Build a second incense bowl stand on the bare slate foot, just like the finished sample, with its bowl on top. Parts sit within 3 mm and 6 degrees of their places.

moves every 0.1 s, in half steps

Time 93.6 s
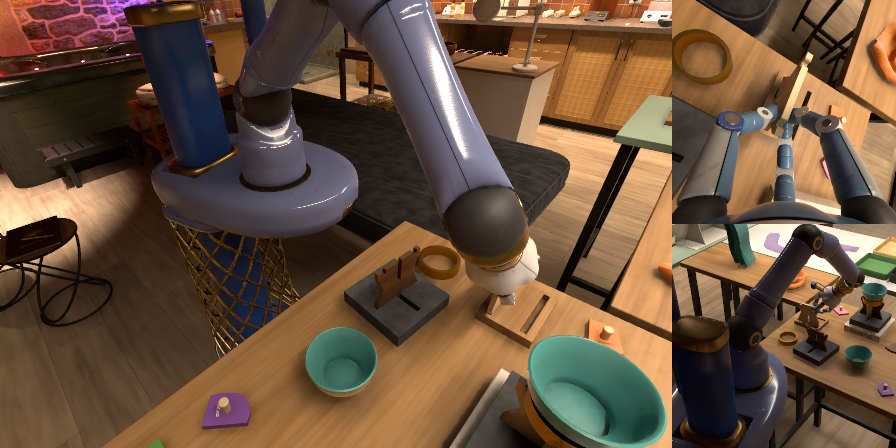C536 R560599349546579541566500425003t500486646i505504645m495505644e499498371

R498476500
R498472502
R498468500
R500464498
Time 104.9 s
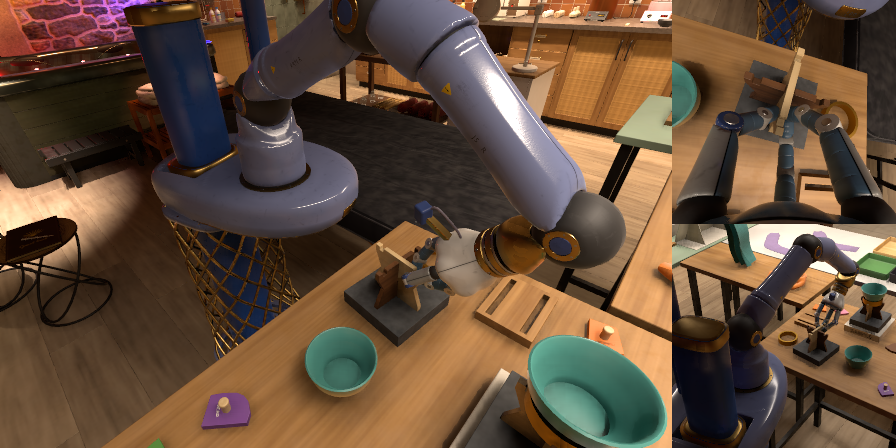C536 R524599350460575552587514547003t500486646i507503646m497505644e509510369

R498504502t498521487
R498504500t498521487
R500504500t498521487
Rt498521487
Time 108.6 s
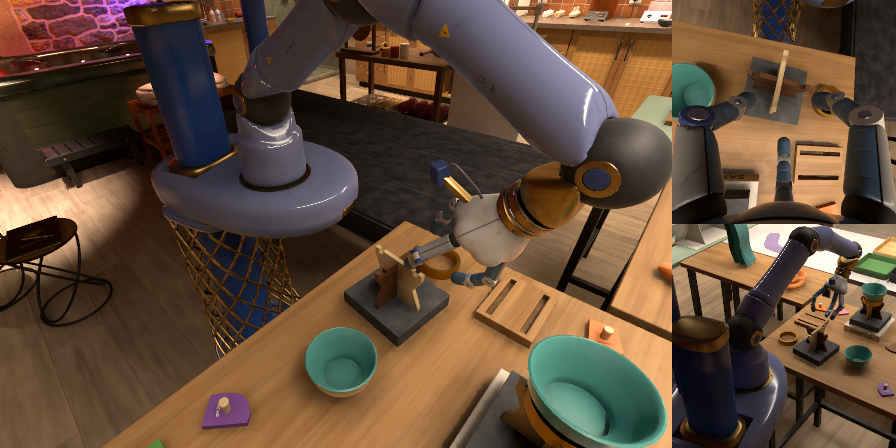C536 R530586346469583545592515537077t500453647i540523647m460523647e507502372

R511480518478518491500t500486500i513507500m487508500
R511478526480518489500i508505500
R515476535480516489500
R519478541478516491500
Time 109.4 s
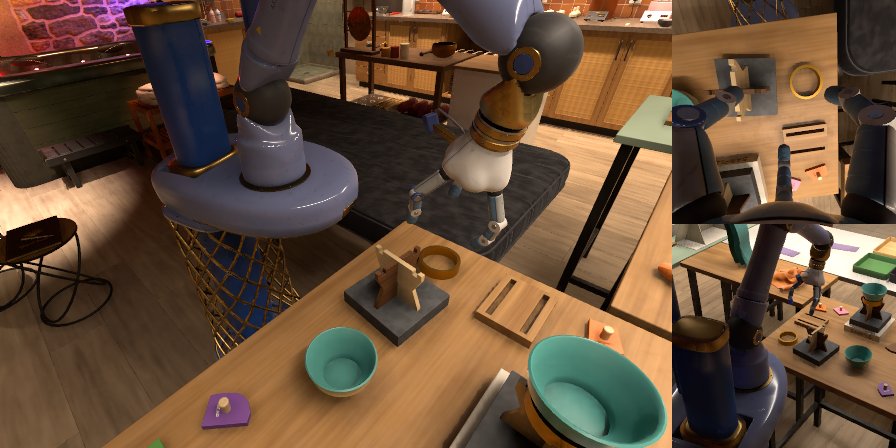C536 R538581364489597522599509508101t500442647i550529647m450529647e497480393

R516518565480516491500
R516528559480516489500
R512544550480516489500
R509556540480516491500
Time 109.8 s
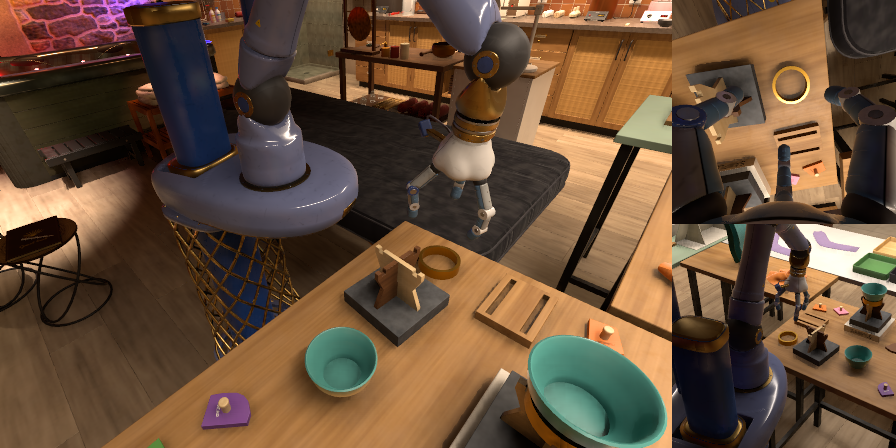C536 R541589376498600508600502495101t500442647i550529647m450529647e494475403

R505560528480518491500
R503556520480516491500
R502550512486510494500
R502546508
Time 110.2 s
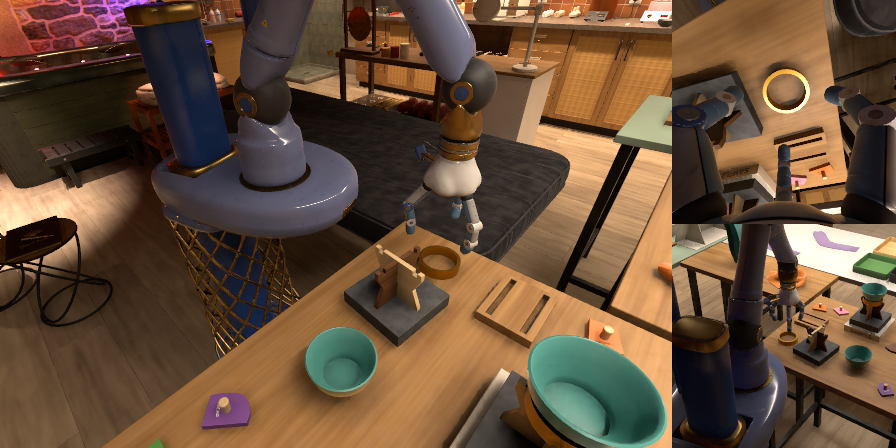C536 R542601380503600496599497485101t500442647i550529647m450529647e498475406

R502540502
R500536500
R500530500
R502528500
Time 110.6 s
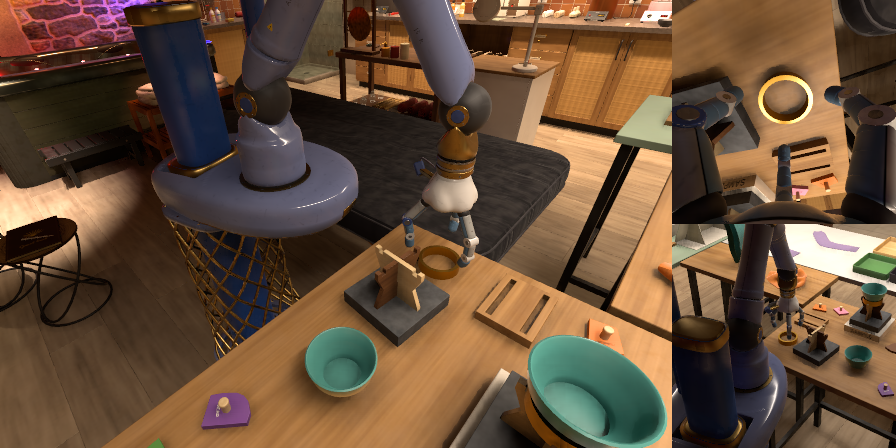C536 R543609380503600496599497485101t500442647i550529647m450529647e503479404

R502524500
R500518502
R500510502
hold
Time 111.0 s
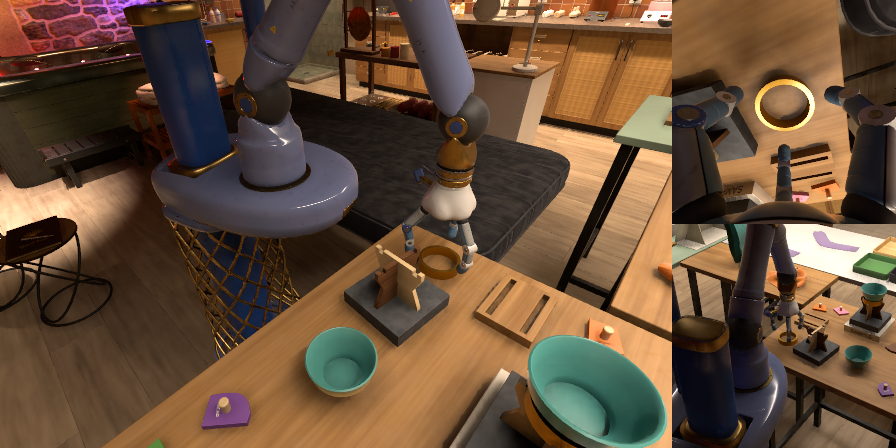C536 R543612380503600496599497486101t500442647i550529647m450529647e505481403

R500500500
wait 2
R500508500
R500516500
R500520500
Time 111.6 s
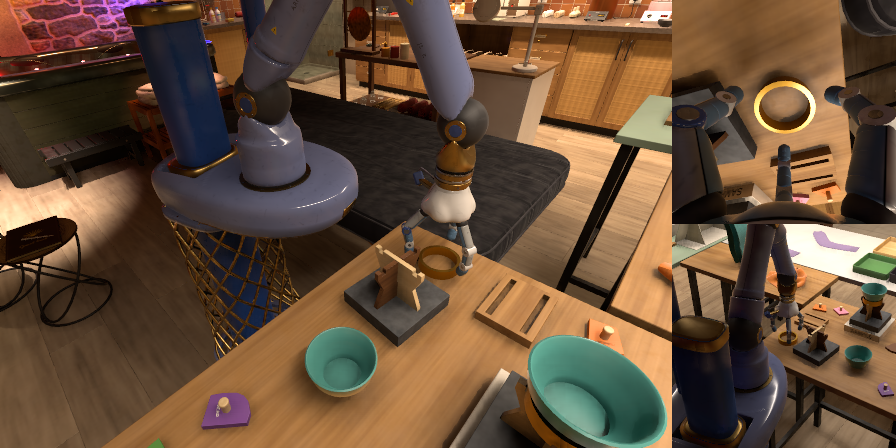C536 R543613380503600496599496486101t500442647i550529647m450529647e506482402

R500520500
R500516500
R500514500
R498510500
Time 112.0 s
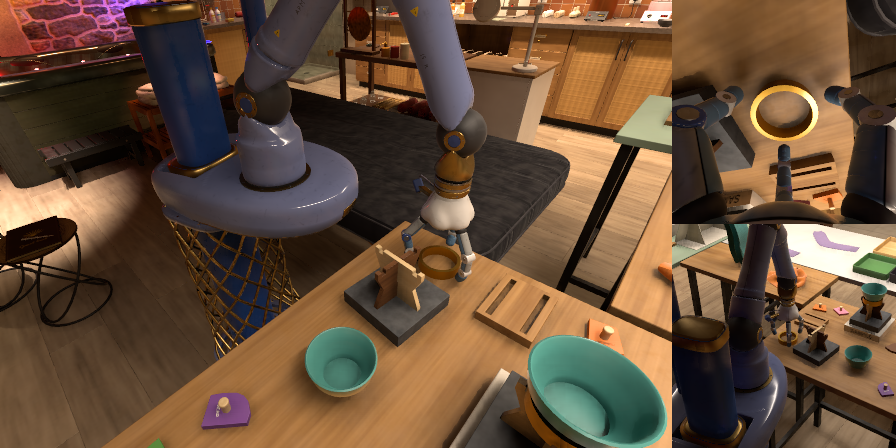C536 R543618380503600496599496486101t500442647i550529647m450529647e509484401

R498506498
R500502498
hold
Rt500505500i498499500m502499500
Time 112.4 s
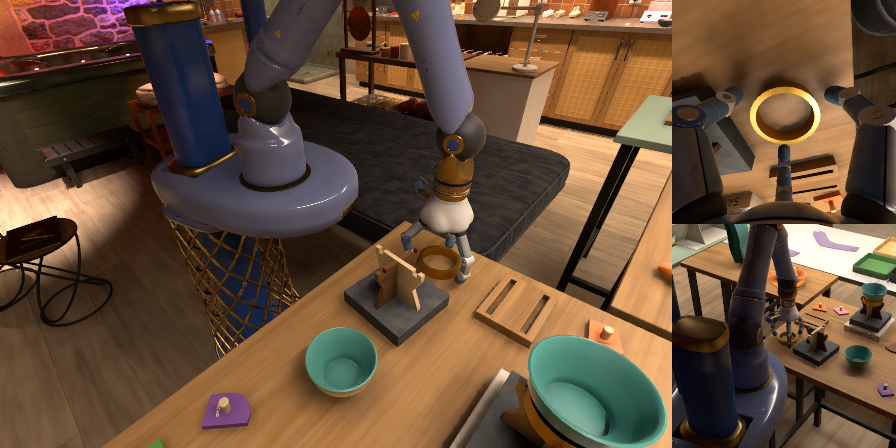C536 R543619380503600496599496486101t500442647i550529647m450529647e509484400

Rt500510500i493496500m507496500
Rt500513500i490494500m510494500
Rt500509500i490494500m510494500
Rt500506500i490494500m510494500
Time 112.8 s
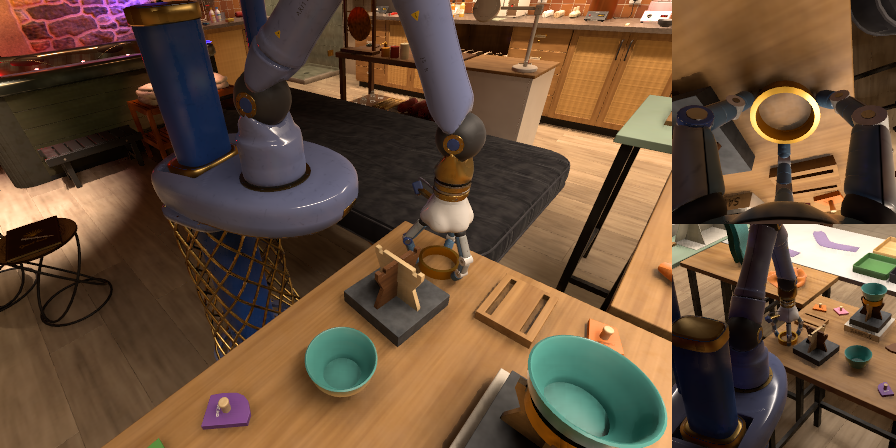C536 R543619380503600496599496486078t500454647i541524647m459524647e509484400

Rt500504500i490494500m510494500
Rt500502500i497498500m503498500
Rt500507499i491495498m509495498
Rt500513497i484491496m516492496
Rt500514497i482490495m518490495
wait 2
R500494500
R500486500
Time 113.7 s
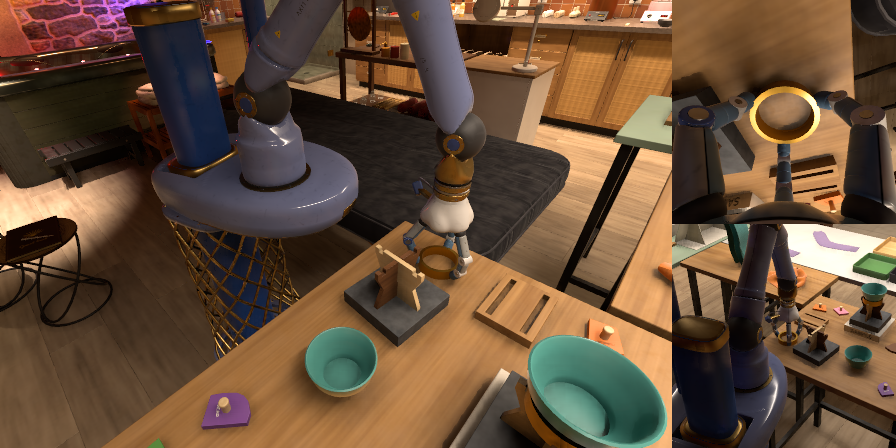C536 R543618380503600496599496486074t500456646i540523647m461522647e509484400

R500480500
R500476500
R502470500
R500466498
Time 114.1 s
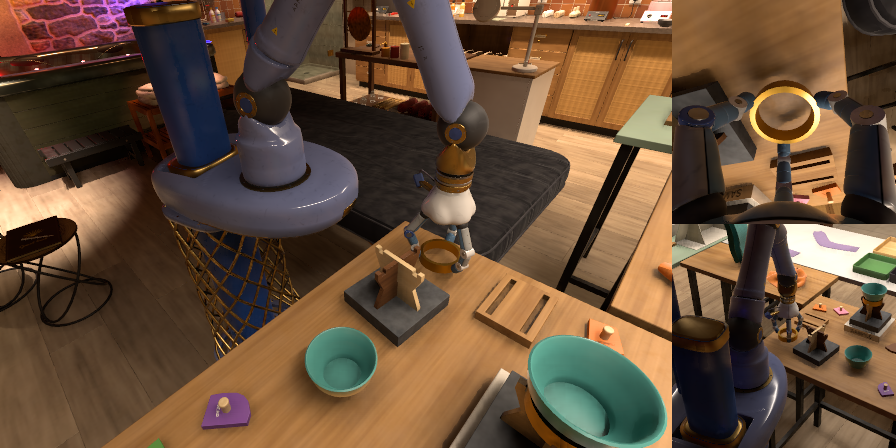C536 R543613380503600496599496485074t500456646i540523647m461522647e506481402

R498460498
R498454498
R498448498e471478523
R496444496
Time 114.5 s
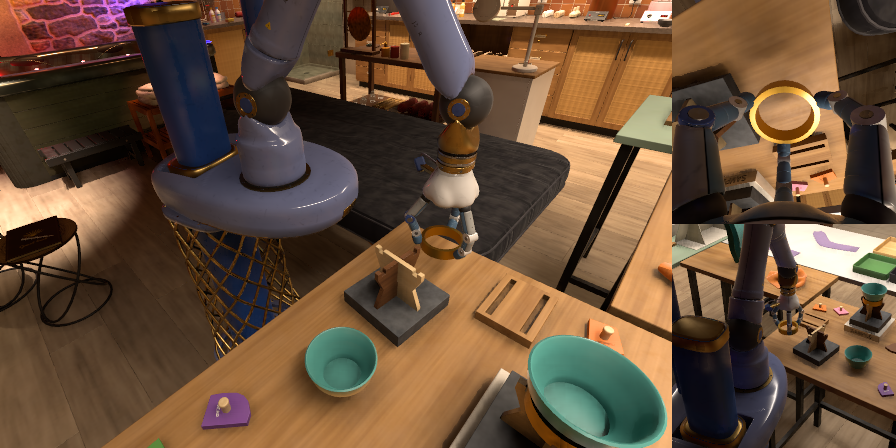C536 R543604379503600496599496486074t500456646i540523647m461522647e500477406

R492436494
R488430488500502500500
R483430479
R475436473
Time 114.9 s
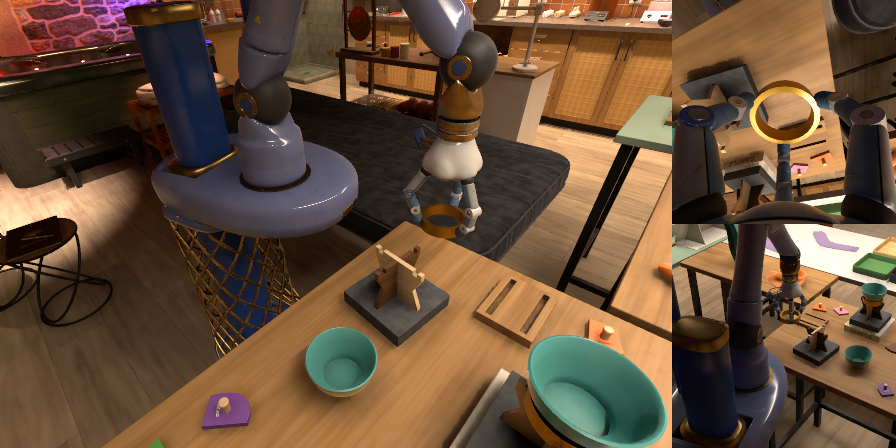C536 R540590377504600496599496485074t500456646i540523647m461522647e491472409

R463448465
R455456458
R450472454
R450488452
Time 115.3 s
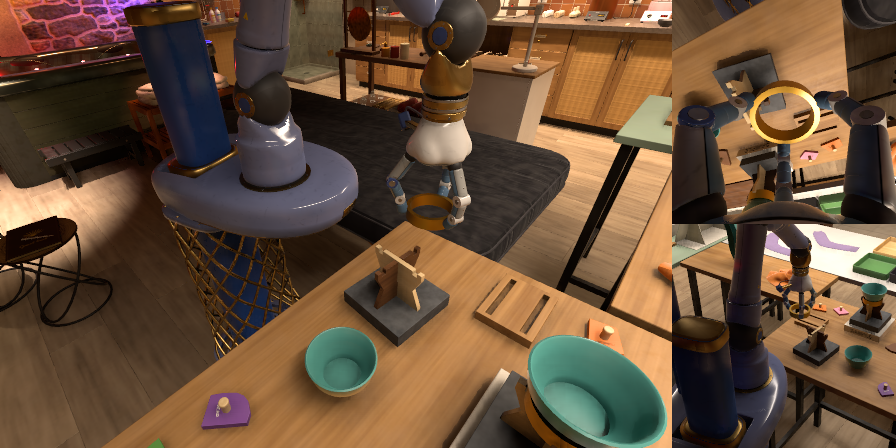C536 R531580368504600496599496485074t500456646i540523647m461522647e482469410

R454500454
R459510459
R465520465
R473524471
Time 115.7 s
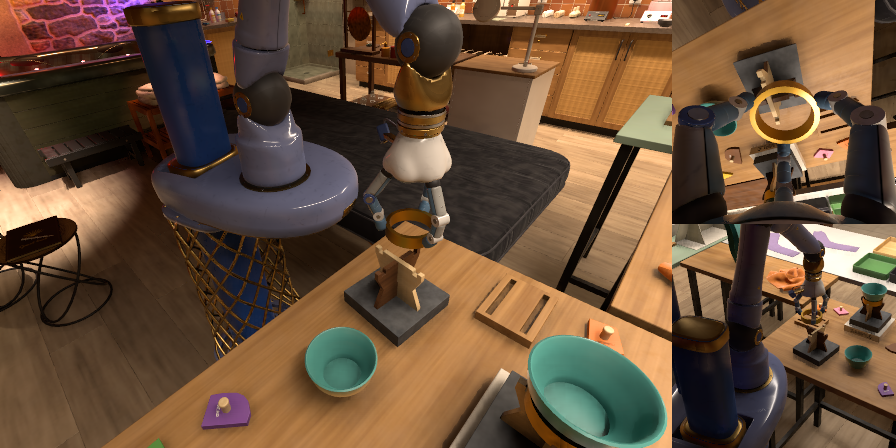C536 R522583359504600496599496485074t500456646i540523647m461522647e481469407

R481524479
R486524488
R492522494
R496520496
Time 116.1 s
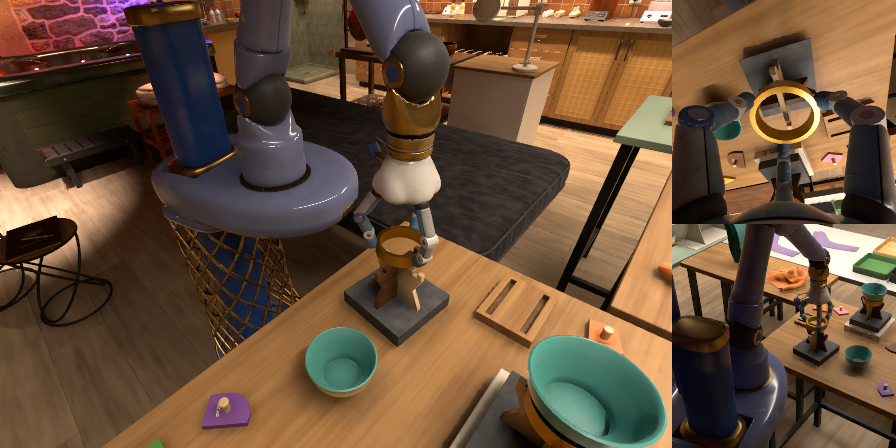C536 R519588356503600496599496485074t500456646i540523647m461522647e483470404

R498516498
R498512498i483489496m517492496
hold
R498500500
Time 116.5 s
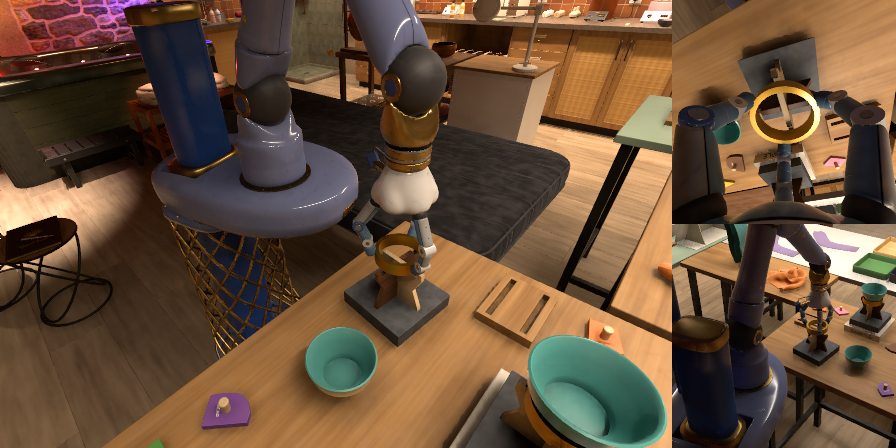C536 R518591356503600496599496485074t500456646i540522647m462522647e485471402

hold
hold
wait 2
R500500500
R500502502
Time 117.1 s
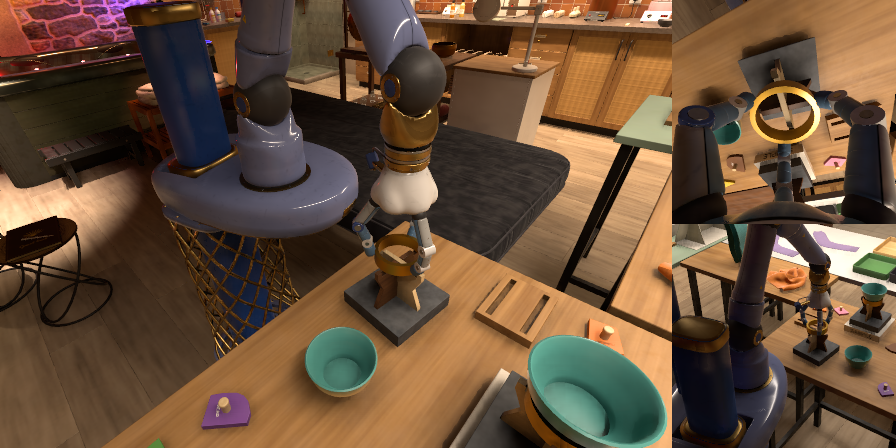C536 R518592356503600496599496485074t500456646i540522647m462522647e485471402

R500504502
R500504500
R500504500
R500502502
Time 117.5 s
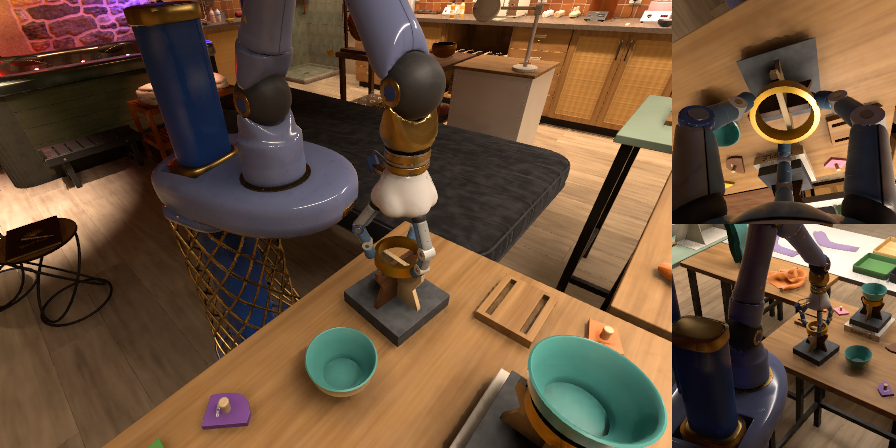C536 R518593356503600496599496485074t500456646i540522647m462522647e485472402

R500502502
R500502502
R500502502
R500502502
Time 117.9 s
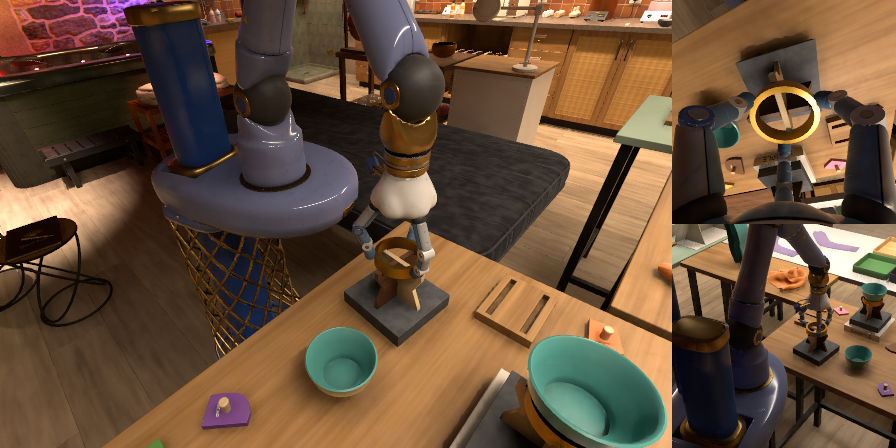C536 R518594356503600496599496485074t500456646i540522647m462522647e486472402

hold
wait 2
R498500498
hold
hold
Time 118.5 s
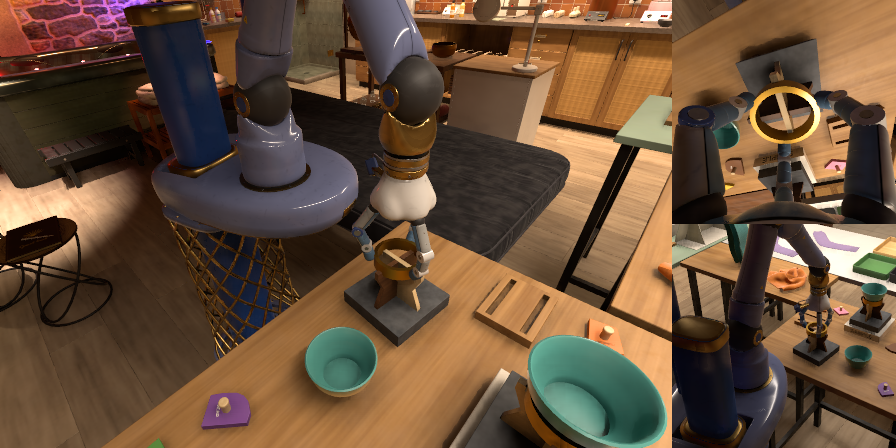C536 R518594356503600496599496485074t500456646i540522647m462522647e486472401

R500498498i482490496m516490496
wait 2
R500500502t500510498i487493497m513493497
Rt500503500i495497500m504498500
Rt500499500i501500500m500501500
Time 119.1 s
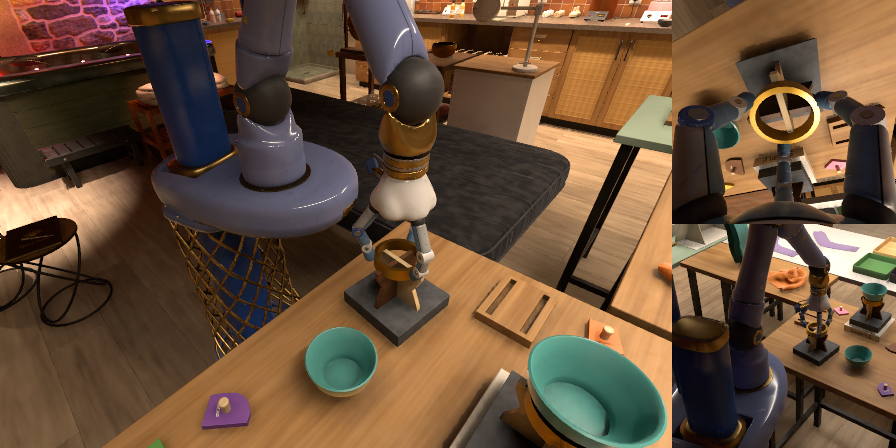C536 R518594356503600496599496485076t500455647i540523647m460523647e486472401

Rt500499500i501500500m499501500
Rt500498500i502501500m499501500
Rt500498500i502501500m498501500
Rt500494500i505503500m495503500
Rt500489500i509505500m491505500
Rt500489500i509505500m490506500
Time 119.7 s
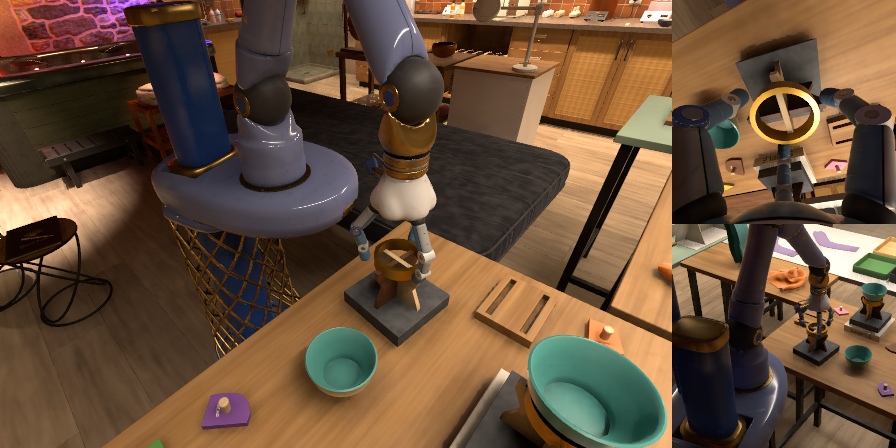C536 R518594356503600496599496485093t500445647i548527647m453527647e486472401

Rm493504500
hold
hold
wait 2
R500492498t500495500i504503500m496503500
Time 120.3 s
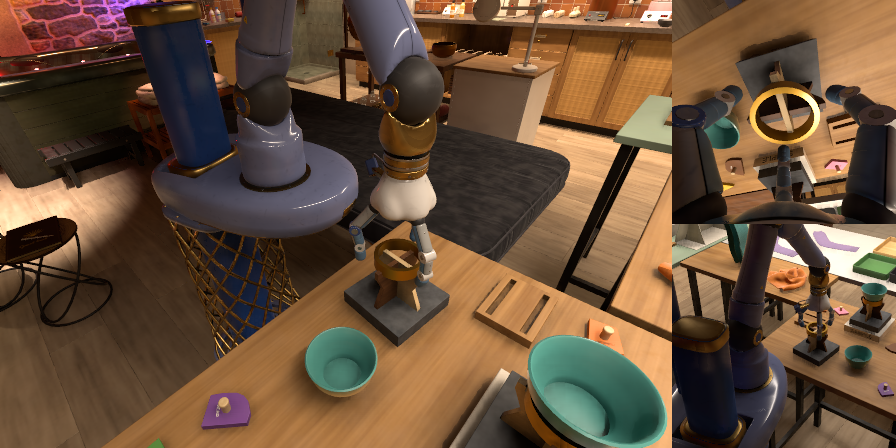C536 R518594356503600496599496485104t500440647i552530647m448530647e486472401

R500484496t500490500i508505500m492505500
R498480496
R496480494
R492478490
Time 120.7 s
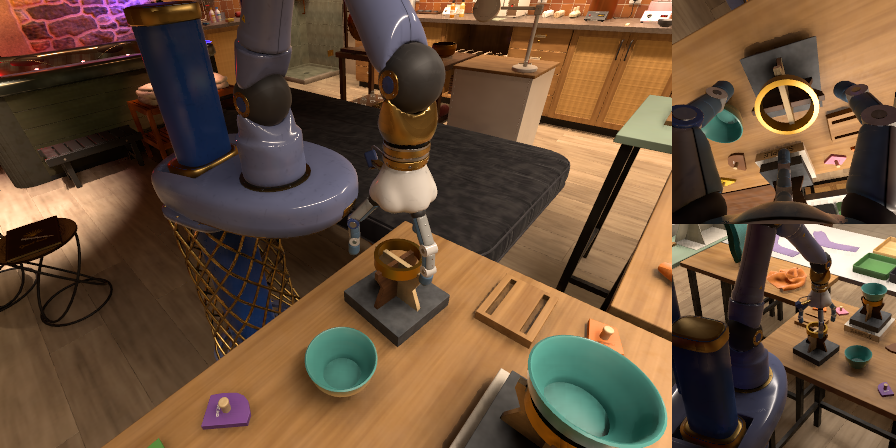C536 R518590355503600496599496485122t500431647i559534647m441534647e484471403

R489476486
R485474477
R481474471
R477472465
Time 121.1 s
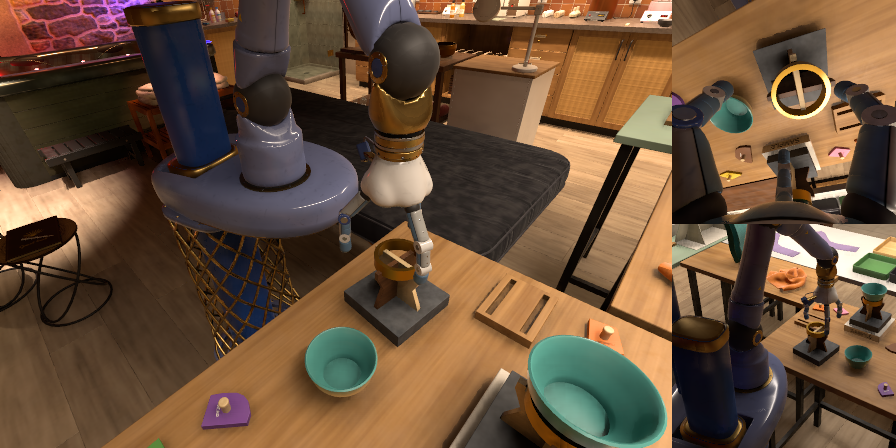C536 R514584350503600496599496485122t500431647i559534647m440534647e481470403

R473470461
R468470455
R466476449
R462484445
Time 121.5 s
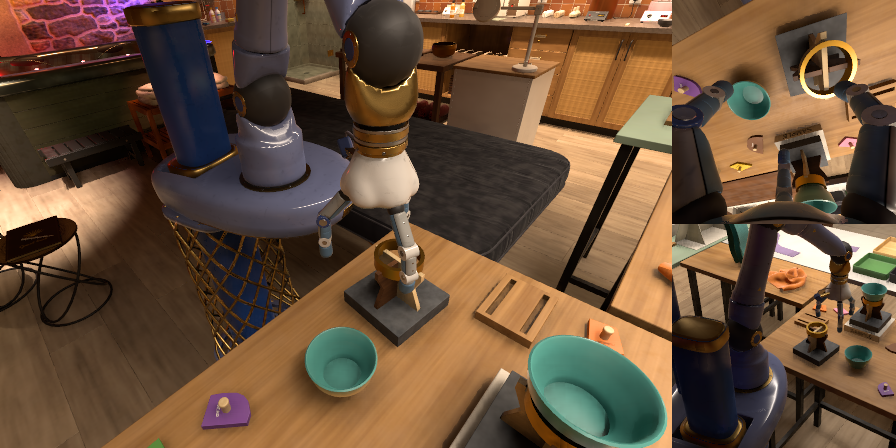C536 R507578340504600496599496485122t500431647i559534647m440534647e479470401

R460494443
R460506441
R462518443
R468532449
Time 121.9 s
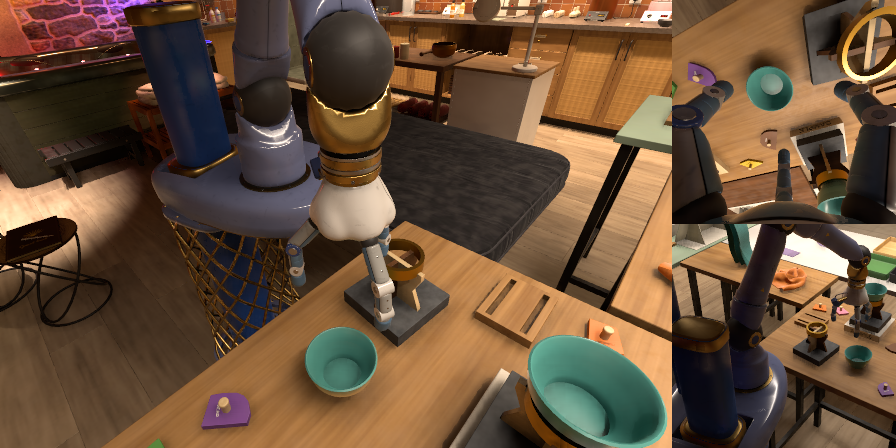C536 R499580329503600497599496485122t500431647i559534647m440534647e480473394

R473546459
R481558473
R489564482
R494562492
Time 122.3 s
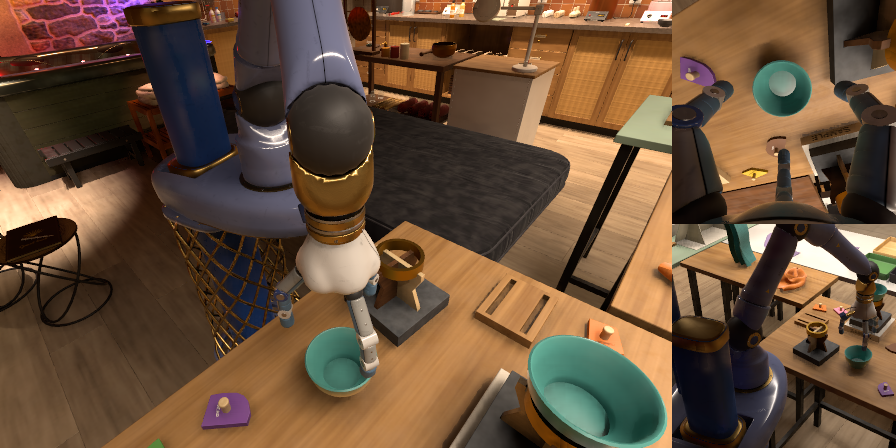C536 R495593322503600497599496485122t500431647i559534647m440534647e482478384

R498556498
R498548500
R498544500
R500538500
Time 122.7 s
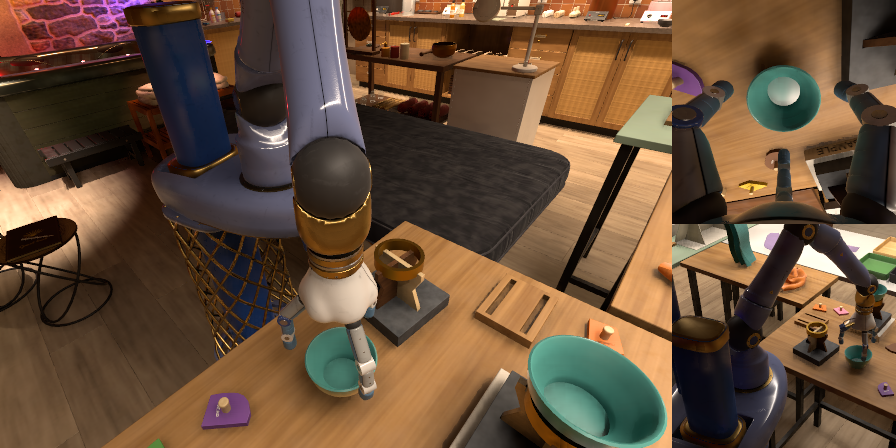C536 R494604322503600497599496485122t500431647i559534647m440534647e484483378

R500532502
R500526502
R500522500
R500520500
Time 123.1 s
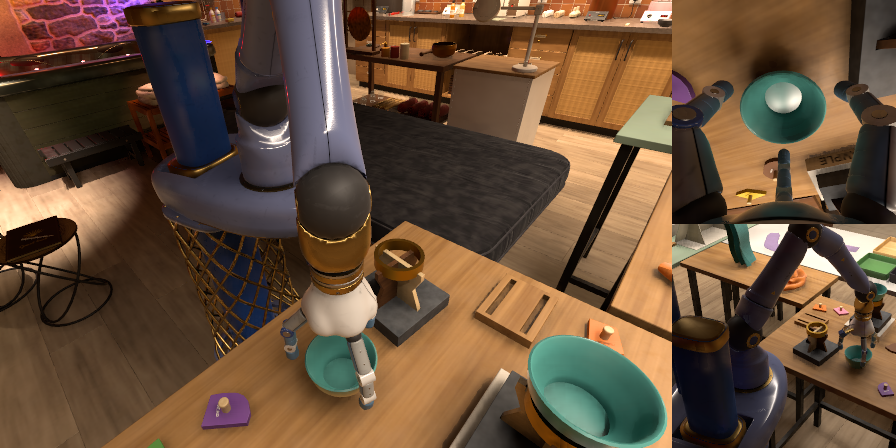C536 R495610322503600496599496485122t500431647i559534647m440534647e485486375

R498518500
R498510500
hold
R500500500
R500500500
Rt500504500i498499500m501499500
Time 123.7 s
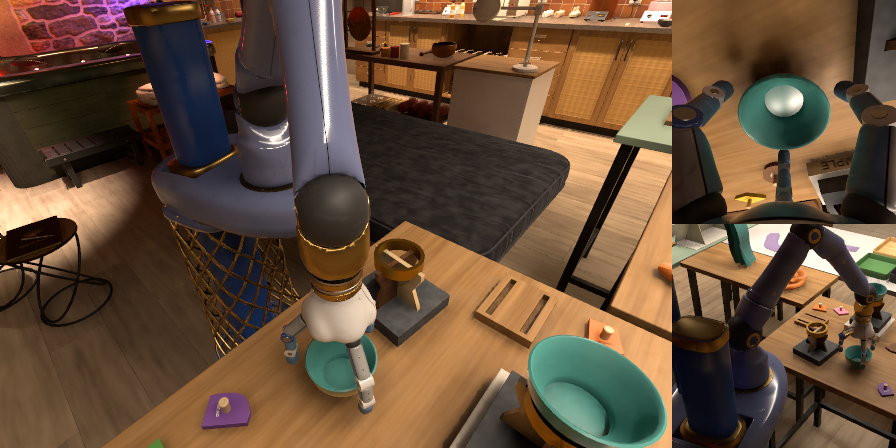C536 R494612322503600496599496485122t500431647i559534647m440534647e486487374

Rt500510500i493496500m506496500
Rt500513500i490494500m509495500
Rt500509500i490494500m509495500
Rt500505500i490494500m509495500
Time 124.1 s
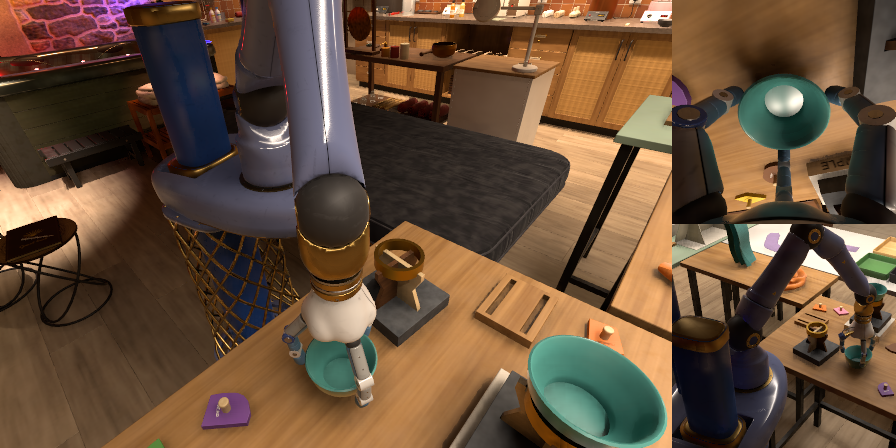C536 R494612322503600496599496485099t500443647i549529647m449529647e486487374

Rt500495501i490494500m509495500
Rt500491500i501501500m510495500
Rt500498500i498499500m502499500
Rt500508500i490495499m509496499
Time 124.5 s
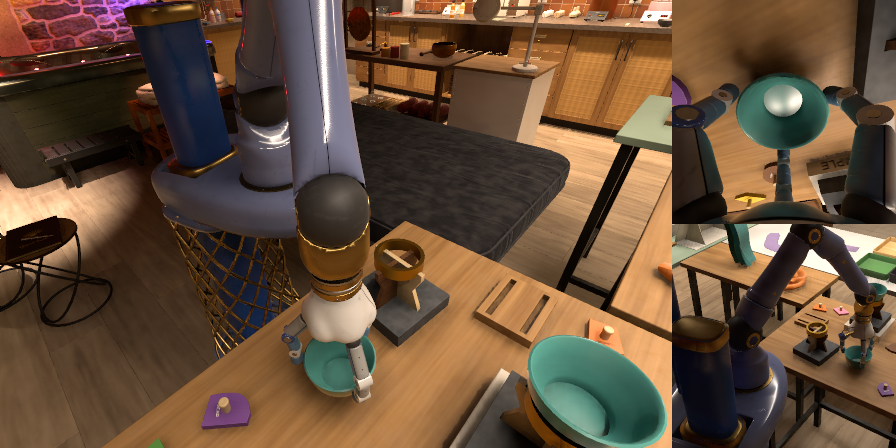C536 R494612322503600496599496485097t500438647i548527647m454526647e486487374

Rt500515500i482490498m514492498
Rt500514500i481490498m517491498
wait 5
R500498500
hold
hold
R500496500
R500492500
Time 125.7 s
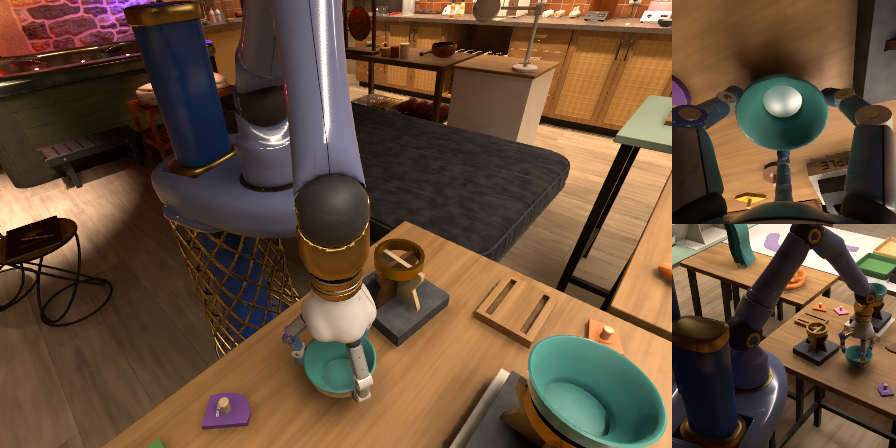C536 R494612322503600496599496485092t500442647i546526647m455525647e486487374

R500488500i482491498m518492498
R500484500
R500480500
R500478500
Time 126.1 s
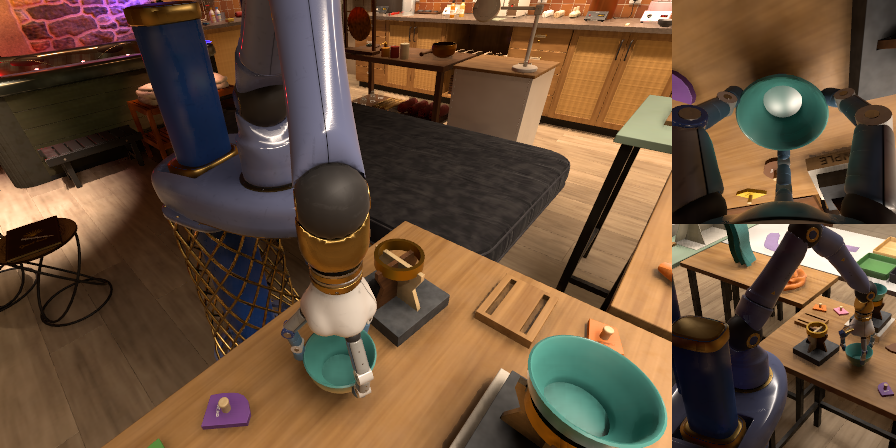C536 R494608322503600496599496485092t500442647i546526647m455526647e485485376

R498472498
R498468498
R500466500
R500466500
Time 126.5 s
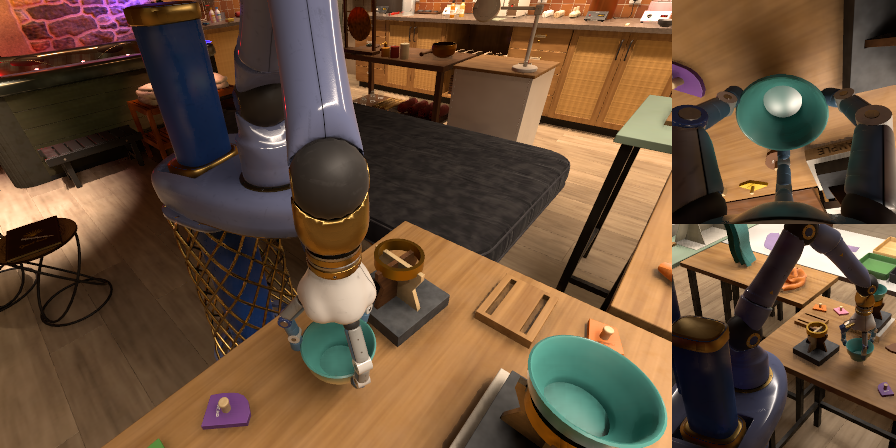C536 R494602322503600496599496485092t500442647i546526647m455526647e484482379

R498468500e501488518
R498472502
R502482502
hold
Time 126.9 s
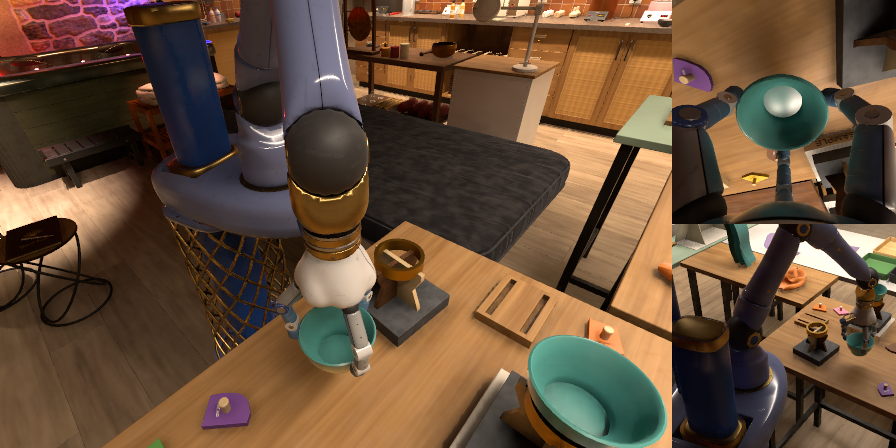C536 R494597322503600496599496485092t500442647i546526647m455526647e483480382

hold
hold
hold
R500494500
R500488502t500511500i481491498m518492498
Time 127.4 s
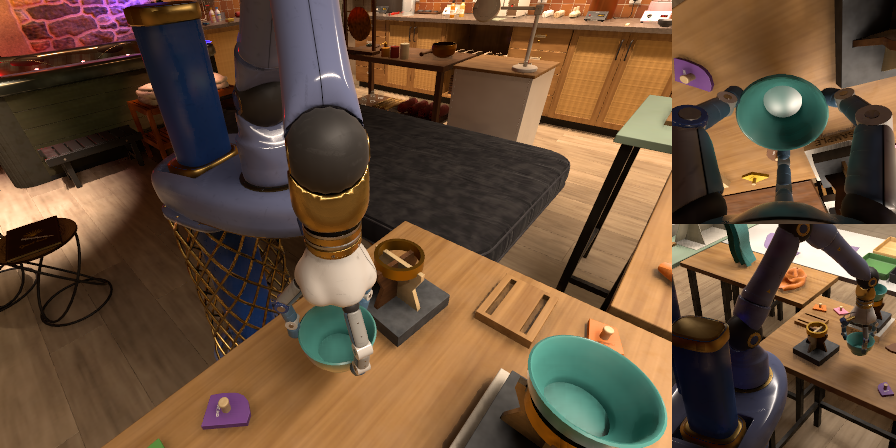C536 R494596322503600496599496485092t500442647i546526647m455526647e483480382

R500484502
R502480502
R502476502
R502470506
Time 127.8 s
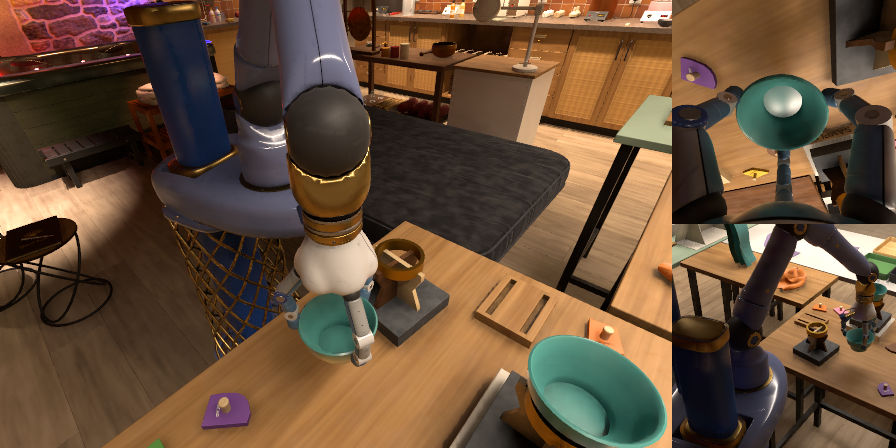C536 R494592322503600496599496485092t500442647i546526647m455526647e483478384

R508464512
R513460516
R517456523
R521452531
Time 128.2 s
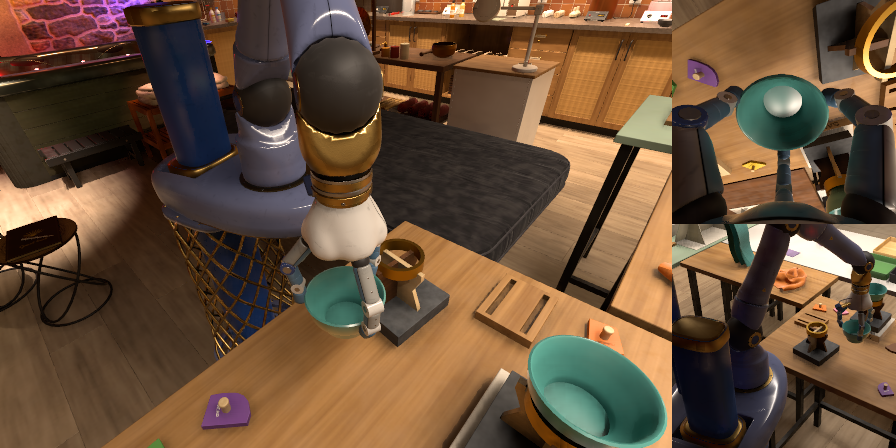C536 R497583326503600496599496485092t500442647i546526647m455526647e481475390

R527454539
R532458545
R538462551
R540464557
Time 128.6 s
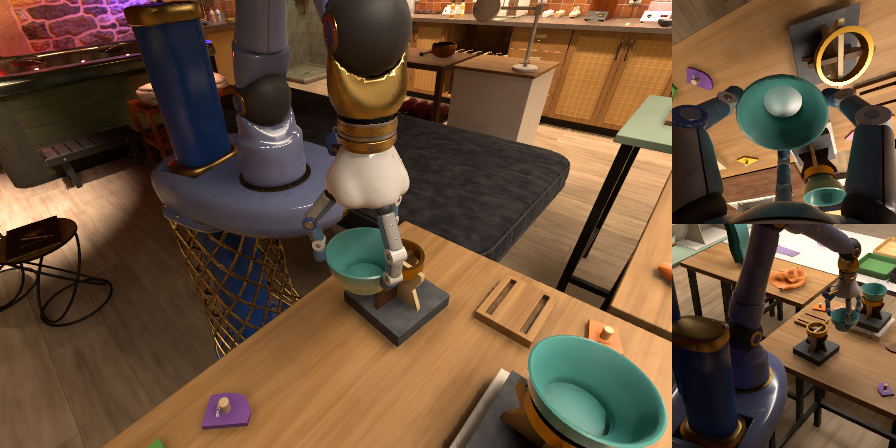C536 R505574337503600496599496485092t500442647i546526647m455526647e478470400

R542476560i481492498m518493498
R542488558
R540496549
R534504543
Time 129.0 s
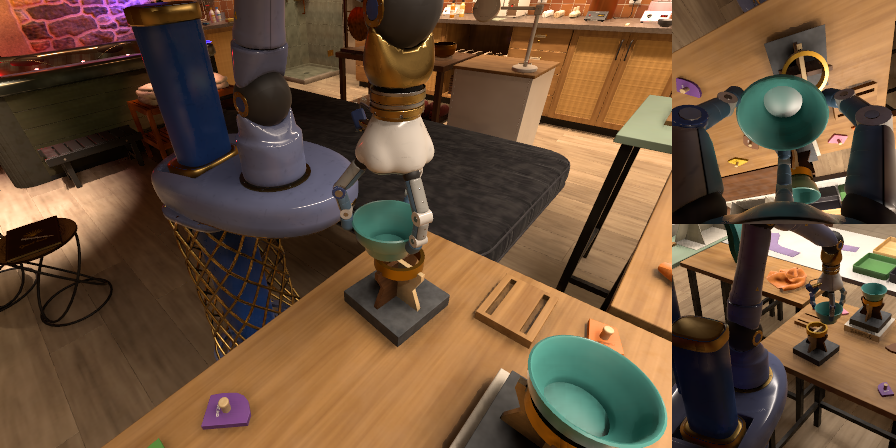C536 R514572348503600496599496485092t500443647i546527647m455526647e477468407

R529512539
R525520535
R519524525
R513526516
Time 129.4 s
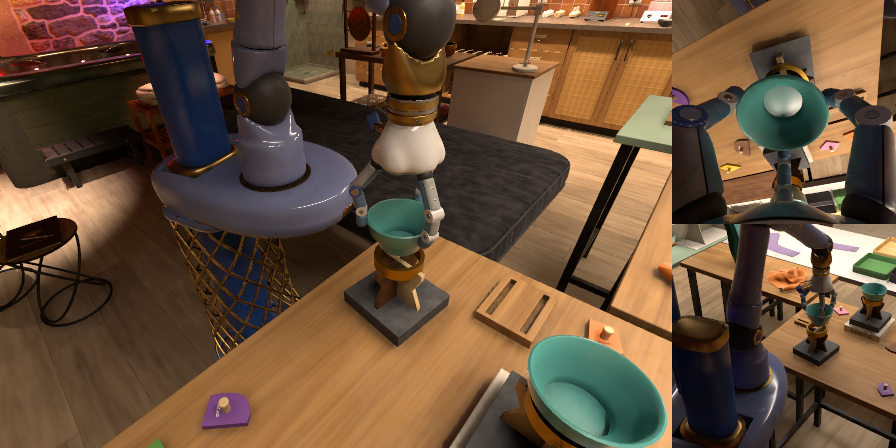C536 R519576355503600496599496485092t500443647i546527647m455526647e478468408

R506522508
R502518504
R500514502
R500512502
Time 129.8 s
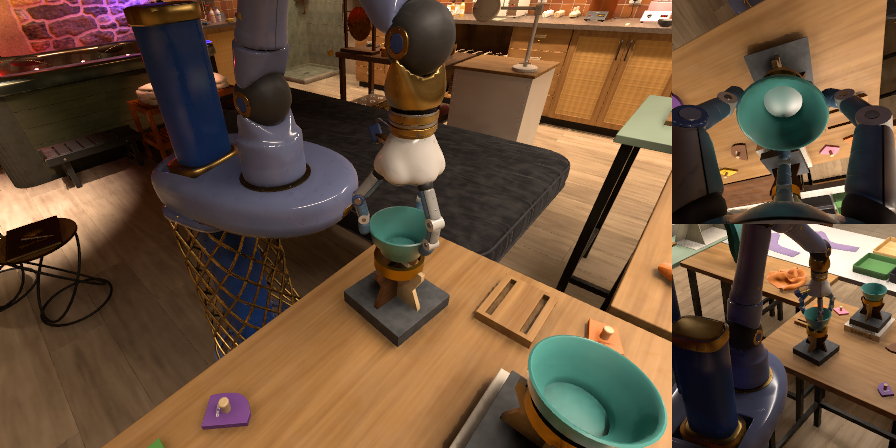C536 R519581356503600496599496485092t500443647i546527647m455526647e480469407

hold
Ri480491497m519493497
hold
hold
R498502500
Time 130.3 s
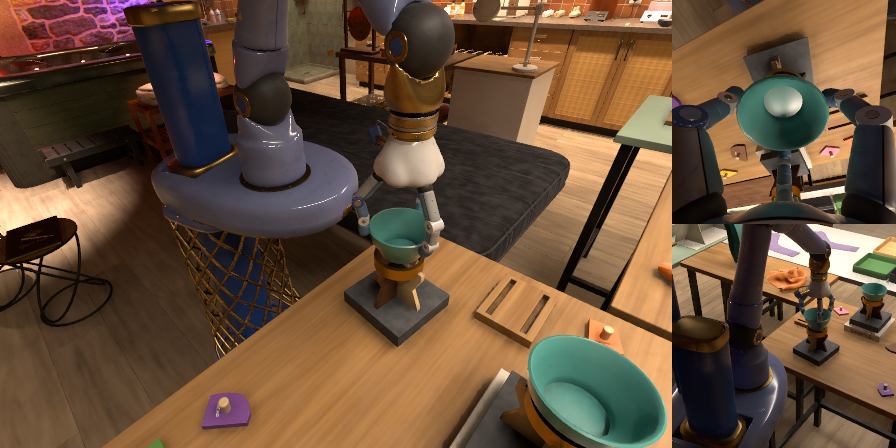C536 R519581356503600496599496485092t500443647i546527647m455526647e480469407

R496506500
R498508500
R500508500
R500510500
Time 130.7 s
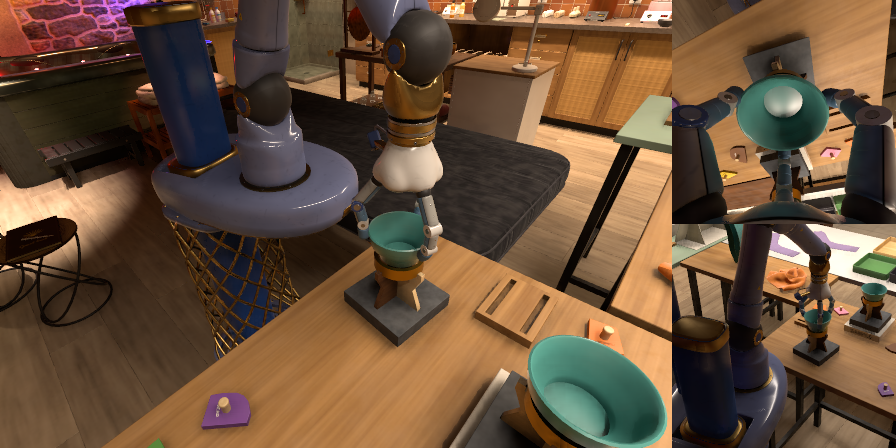C536 R519583356503600496599496485092t500443647i546527647m455526647e481469406

R500510500
R500508500
R500506500
hold
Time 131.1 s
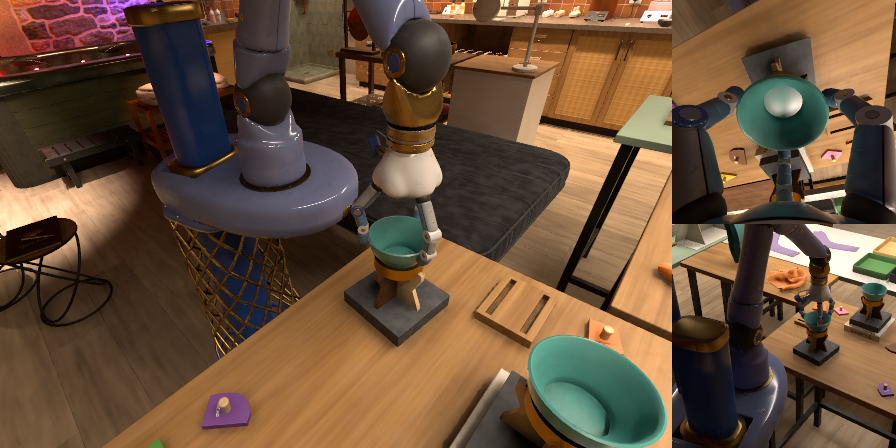C536 R519585356503600496599496485092t500443647i546527647m455526647e482470405

R500502502
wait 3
Rt500505500i490496499m510496499
Rt500501500i500500501m500500501
Rt500499500i501500500m499500500
Rt500498500i501500500m499501500
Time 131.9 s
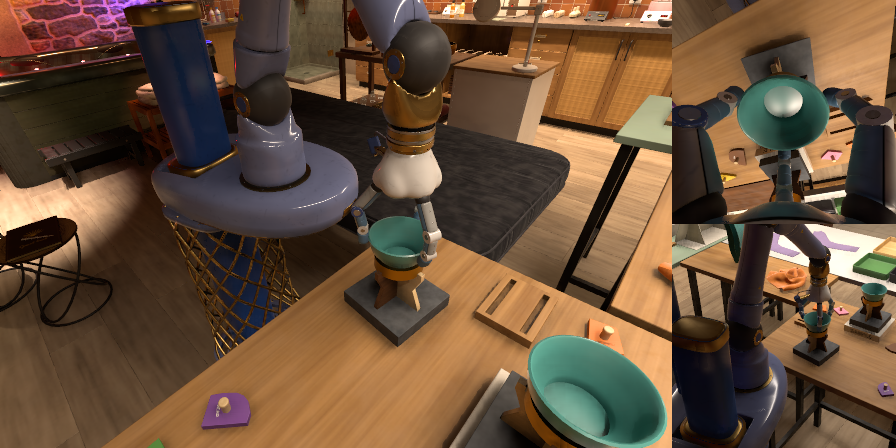C536 R519585356503600496599496485095t500442647i547528647m454527647e482470405

Rt500497500i501501500m499501500
Rt500497500i502501500m498501500
Rt500493500i508505500m491505500
Rt500488500i512507500m487507500
Rt500488499i512507499m487507499
Rt500494499i508504499
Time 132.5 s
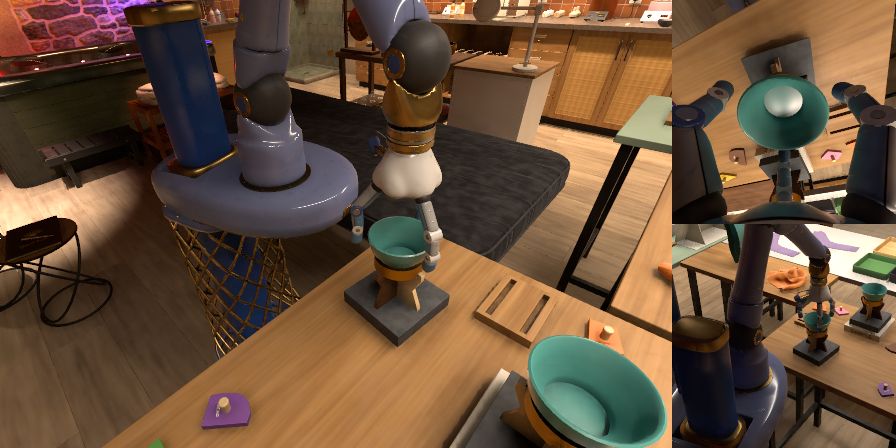C536 R519585356503600496599496485122t500429647i559535647m441534647e482470405

hold
hold
hold
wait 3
R500494500t500496500i503502500m496502500
